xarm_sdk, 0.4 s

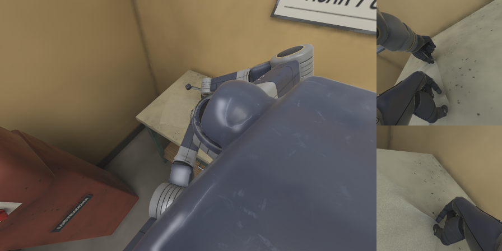R 305 -608 873, 0 1 -100, 34 -94 -1, 0, tips 16 38 121, 17 57 122, 7 43 68, -9 40 60, -21 39 54. L 238 -450 876, 0 -2 -100, -47 88 -2, 17, tips 15 -23 124, 15 -68 125, 6 -43 74, -10 -40 66, -22 -39 59. Camera 70 -62 1461, 31 -47 -83, -84 -55 0
right.set_servo_cartesian([305.0, -608.3, 872.7, -179.5, 0.1, 19.9])
right.set_gripper_position(0)
right.move_thumb(15.9, 38.0, 121.3)
right.move_index(16.5, 56.7, 122.4)
right.move_middle(6.7, 43.3, 68.0)
right.move_ring(-9.5, 40.2, 59.9)
right.move_little(-20.8, 39.3, 54.2)
left.set_servo_cartesian([237.6, -449.9, 875.5, -179.0, -0.4, -152.0])
left.set_gripper_position(150)
left.move_thumb(14.6, -23.5, 124.4)
left.move_index(15.5, -67.7, 125.2)
left.move_middle(6.0, -43.1, 74.2)
left.move_ring(-9.6, -40.3, 66.0)
left.move_little(-21.8, -38.9, 59.3)

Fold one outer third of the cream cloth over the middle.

right.set_servo_cartesian([302.6, -601.7, 870.7, -179.3, 0.2, 19.9])
right.move_thumb(16.3, 43.7, 120.1)
right.move_index(17.5, 50.0, 121.1)
right.move_middle(6.7, 43.3, 63.9)
right.move_ring(-9.9, 41.2, 57.0)
right.move_little(-20.9, 40.4, 51.8)
left.set_servo_cartesian([240.7, -454.2, 871.0, -179.0, -0.3, -152.0])
left.set_gripper_position(53)
left.move_thumb(14.9, -31.7, 124.7)
left.move_index(16.0, -59.9, 125.5)
left.move_middle(5.9, -43.4, 74.7)
left.move_ring(-9.7, -40.4, 66.4)
left.move_little(-21.8, -39.0, 59.6)
